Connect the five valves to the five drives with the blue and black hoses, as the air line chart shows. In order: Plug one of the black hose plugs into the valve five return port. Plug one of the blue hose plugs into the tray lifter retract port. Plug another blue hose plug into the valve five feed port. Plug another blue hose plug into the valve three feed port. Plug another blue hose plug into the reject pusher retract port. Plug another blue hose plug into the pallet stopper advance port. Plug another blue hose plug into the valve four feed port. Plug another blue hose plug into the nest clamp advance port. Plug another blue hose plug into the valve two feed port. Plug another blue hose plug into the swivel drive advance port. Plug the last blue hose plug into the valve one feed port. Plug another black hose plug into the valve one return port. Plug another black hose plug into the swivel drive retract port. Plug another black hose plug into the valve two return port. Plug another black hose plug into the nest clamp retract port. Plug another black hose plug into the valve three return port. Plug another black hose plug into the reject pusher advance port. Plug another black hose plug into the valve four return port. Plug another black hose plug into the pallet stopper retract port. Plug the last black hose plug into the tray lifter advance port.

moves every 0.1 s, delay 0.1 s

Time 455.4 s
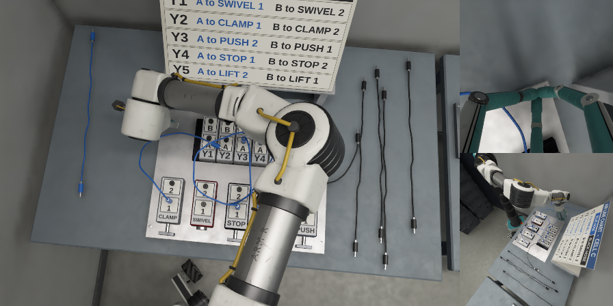C576 R451759340494593536578482559000t500498699i505504700m497502700e525643288

R479505509505492501500
R484503506504494501500
R490501504503496501500
R495500502
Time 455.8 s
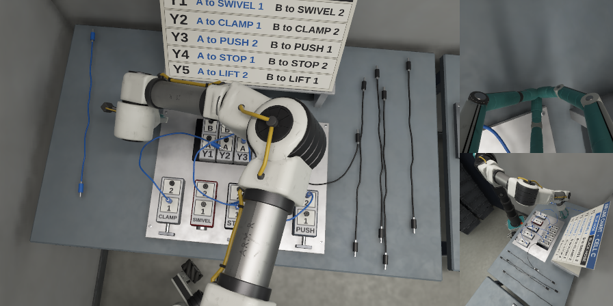C576 R443761345489591541573479566000t500498699i505504700m497502700e519644290

hold
hold
hold
R500495497500504500500t500514495i480488490m519489491
R500491496499508500500t500515494i479487489m520488490
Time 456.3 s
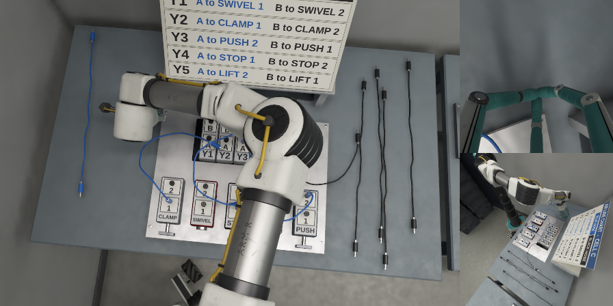C576 R441762346488590542571478567000t500498699i505504700m497502700e518644290

R499485495498514500500t500510496i484490492m515491493
R499481495498518500500t500502499i493495496m506496497
R499478494498521500500t500492501i504502499m495503499
R499478494498523500500t500497500i501500499m498501499
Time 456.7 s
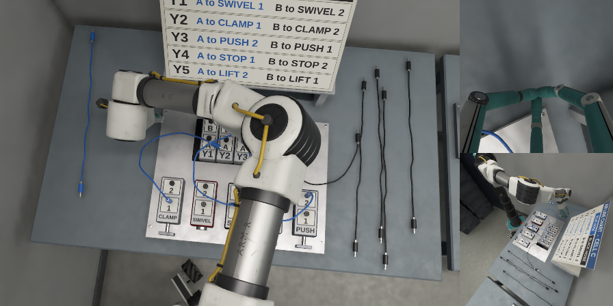C576 R442758345494591542580480557000t500496699i505503700m496502700e517643291

R499478494497523500500t500493501i505503500m494503500
R499479494497523500500t500497500i503501500m497502500
R500480495497523499500t500493500i506503500m494504500
R500481495498523499500t500498500i502501500m498501500
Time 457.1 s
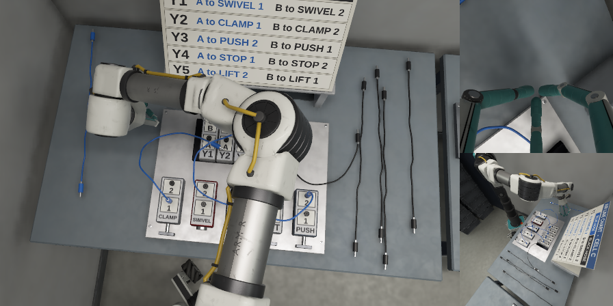C576 R442751343504592539592481534009t500489700i510506700m491505699e514641292

R502483494499523499500t500496500i503502500m497502500
R504486494500523499500i502502500m498501500
R506489493501523498500m498501500
R507491494502523498500t500499500i501501500m498501500
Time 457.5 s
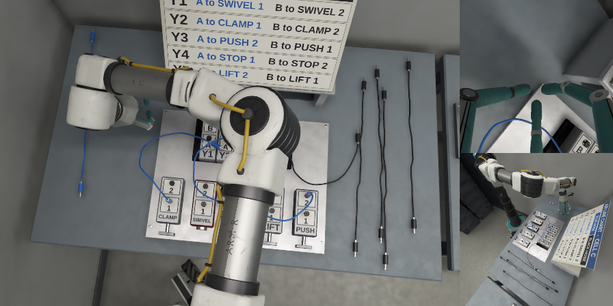C576 R443746341515593535598481508018t500484699i513508700m487508699e509639293

R507492495502523498500i501500500
R507492495502523498500t500499500i501500500
R507492495501523498500
R507491495501523498500t500499500i501501500m499500500
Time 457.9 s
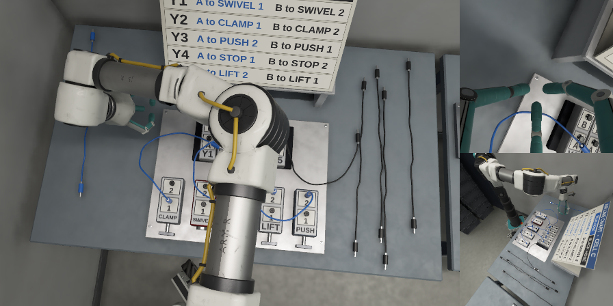C576 R447743340526592531596479481021t500483700i515508700m485509699e505639293

R508492495502523498500
R509492495502523497500t500499500
R508492495502523497500
R507492495501523498500t500499500i501500500m499501500
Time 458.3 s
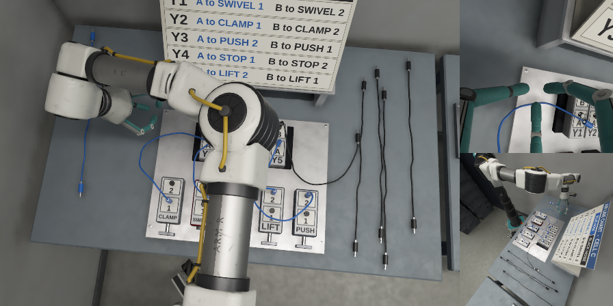C576 R450741338535590524587478456023t500482700i515509700m484509699e502639294

R508492495501522498500
R509493495501522498500
R510494496502522497500
R511497495501523496500
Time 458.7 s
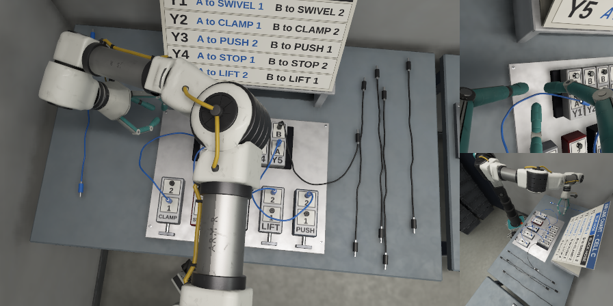C576 R453739336543589515571477434025t500481700i516509700m483509699e499640294

R514500494500522494500
R517503492499522493500
R520505492499521492500
R520506491499521492500
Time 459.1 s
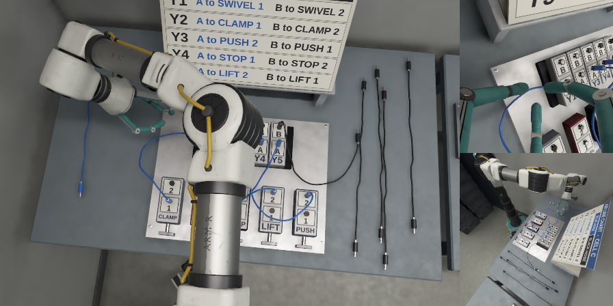C576 R458739334550586502550473418025t500481700i516509700m483510699e496642295

R520507492499521492500e489511501
R520508492498522492500
R521507493498522492500
R522507492498521491500
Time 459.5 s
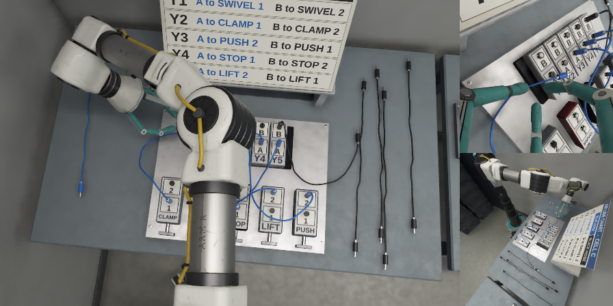C576 R466741331557581487525468409025t500481700i516509700m483510699e493645295

R522507492499521491500
R522508491499521492500
R524509490499519493500
R526510489499516494500
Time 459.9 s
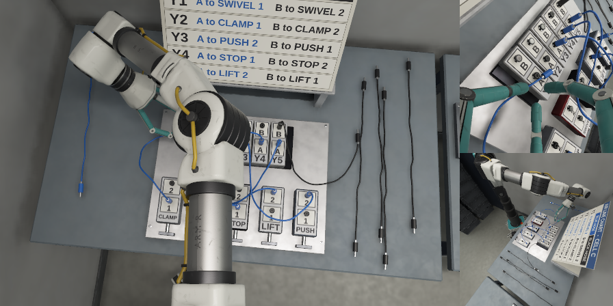C576 R473744327559575471498465406025t500481700i516509700m483510699e491650295

R528512487499511495500
R527512485499507497500
R523511486
R518508488
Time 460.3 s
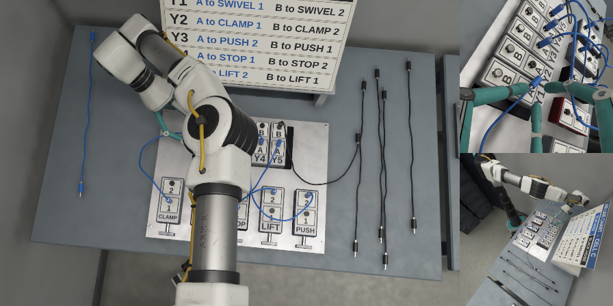C576 R482748323559571461482464408025t500481700i516509700m483510699e496654294

R510504492
hold
hold
hold
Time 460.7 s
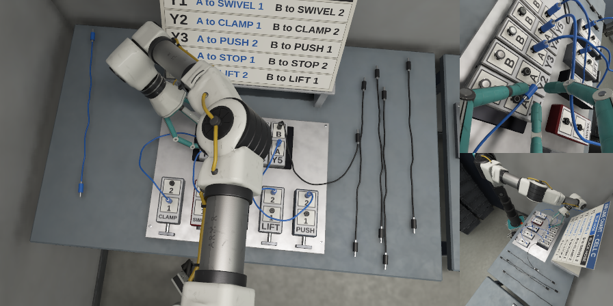C576 R487750320558571460480464409025t500481700i516509700m483510699e500655294

R503503497
R506506495t500501500m501500500
R507509495
R506509495t500501500i499499500m501499500
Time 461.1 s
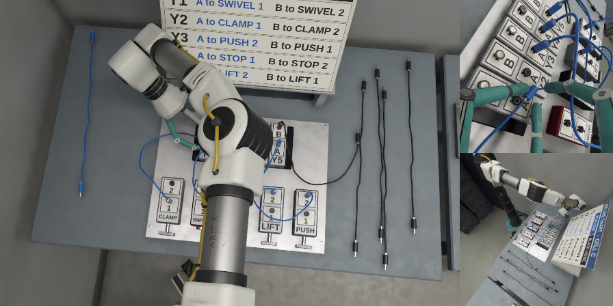C576 R488752320558571460480464409024t500482700i516509700m484510699e501655294

R503507497t500504499i494497498m505497499
R501505498t500503500i497499500m502499500
R499504499t500502499i497498499m503498499
Rt500504499i495497498m505497498
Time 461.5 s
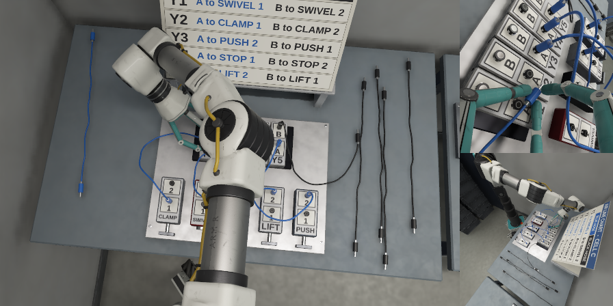C576 R489754319558570460480464409016t500486699i513508699m487508699e501656293

R499503498i494496498m506496498
Rm504496499
hold
Rt500502500
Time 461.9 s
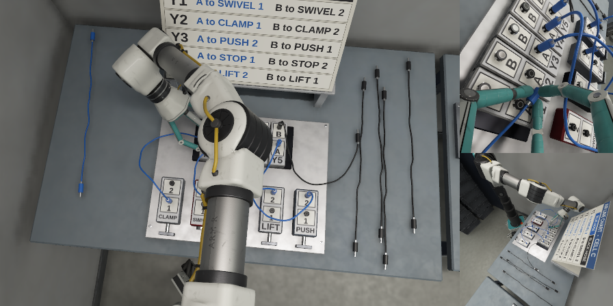C576 R489755320559570460480465409010t500488698i508505697m490508698e500657293

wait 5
R499499498
R500497498
R500493498
R500489498
R503487501500499499500i499500500m503497499
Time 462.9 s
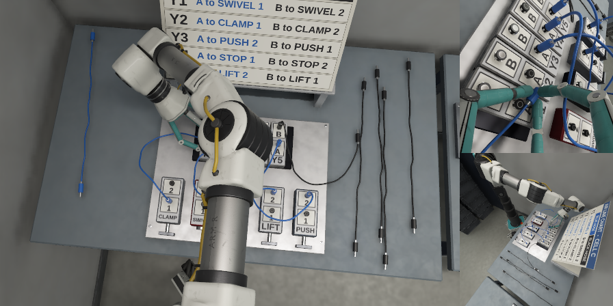C576 R489754320558571460480464409009t500488698i508504697m490507698e501657293

R506487504499499498500
R510490507498499497500
R513492508497500496500
R513495507498499496500
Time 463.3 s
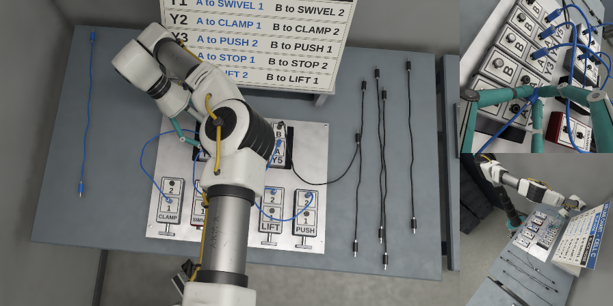C576 R491751321560569460481464409009t500488698i507504698m490507699e501655294

R511497506498499497500
R506499503499499498500
hold
hold
